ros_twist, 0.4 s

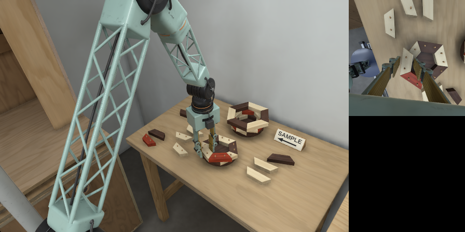R 677 110 81, 0 0 -100, 94 -35 0, 52. Base. Camera 44 -459 927, 52 62 -60, 70 -71 -13

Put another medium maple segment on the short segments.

twist: {linear: {x: 0.000, y: 0.000, z: 0.040}, angular: {x: 0.00, y: 0.00, z: 0.00}}
gripper: {position: 0.053}
cmd_vel: {linear: {x: 0.000, y: 0.000}, angular: {z: 0.000}}
